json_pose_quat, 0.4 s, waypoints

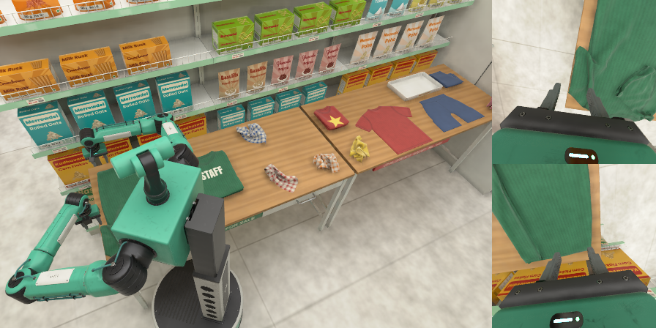R 621 -352 1012, 4 -5 -100, 77 64 0, 53. L 490 -27 961, 0 0 -100, -77 -64 0, 53. Base. Camera -352 520 2359, 12 -62 -77, -97 -24 4
{"right": {"position": [0.621, -0.352, 1.012], "rotation": [0.030, 0.425, 0.904, -0.015], "gripper": 0.053}, "left": {"position": [0.490, -0.027, 0.961], "rotation": [0.001, 0.906, -0.423, -0.002], "gripper": 0.053}, "base": [0.000, 0.000, 0.000]}

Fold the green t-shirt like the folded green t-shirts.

{"right": {"position": [0.721, -0.381, 0.928], "rotation": [0.044, 0.425, 0.904, -0.020], "gripper": 0.048}, "left": {"position": [0.426, -0.004, 0.918], "gripper": 0.048}}
